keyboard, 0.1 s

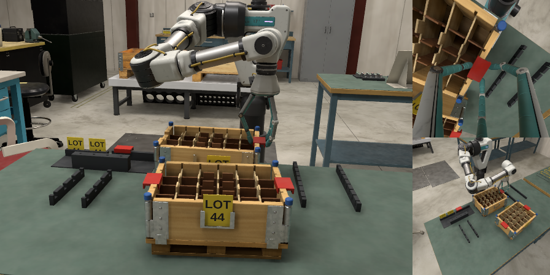R 177 372 1124, 1 100 0, 99 -1 -14, 43, tips 0 -31 200, 21 15 199, -22 16 199. Base. Camera 507, 1 31 95, 100 -2 0

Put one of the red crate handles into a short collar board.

> x3 index -1 -1 0
